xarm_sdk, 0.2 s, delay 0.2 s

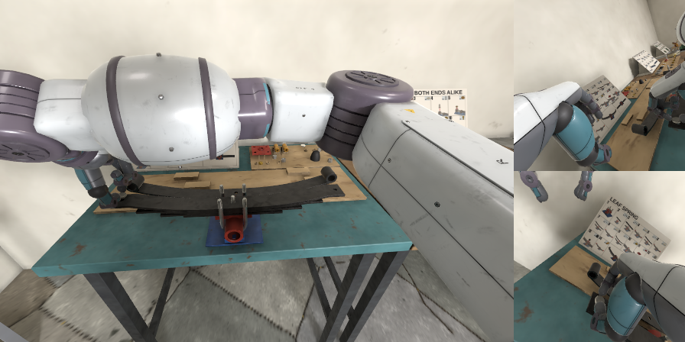R 649 277 119, 6 0 -100, 100 2 6, 6, tips 24 38 133, 27 75 136, 9 55 83. L 734 465 235, 22 -40 -89, -70 57 -43, 56, tips 21 -19 153, 30 -96 155, 6 -96 155. Base. Head -4 31. Camera 267 -6 403, 85 -6 -52, -7 -100 0
right.set_servo_cartesian([649.5, 277.5, 119.0, 176.4, 0.1, 90.9])
right.set_gripper_position(41)
right.move_thumb(23.9, 38.5, 133.2)
right.move_index(26.5, 74.5, 135.6)
right.move_middle(8.9, 54.8, 83.3)
left.set_servo_cartesian([734.4, 465.3, 235.2, -154.4, -9.1, -133.6])
left.set_gripper_position(403)
left.move_thumb(21.2, -19.4, 153.0)
left.move_index(29.9, -96.1, 154.6)
left.move_middle(5.5, -96.3, 154.7)
base.move(0.0, 0.0, 0.0)
head.move(-4.0, 31.0)

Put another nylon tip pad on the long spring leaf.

right.set_servo_cartesian([647.7, 278.0, 116.5, 176.4, 0.1, 90.9])
right.set_gripper_position(0)
right.move_thumb(24.0, 41.3, 132.2)
right.move_index(26.6, 71.7, 134.4)
right.move_middle(8.8, 54.8, 83.7)
left.set_servo_cartesian([734.5, 465.4, 234.9, -154.4, -9.1, -133.6])
left.set_gripper_position(402)
left.move_thumb(21.1, -19.5, 153.0)
left.move_index(29.9, -95.9, 154.6)
base.move(0.1, 0.0, 0.0)
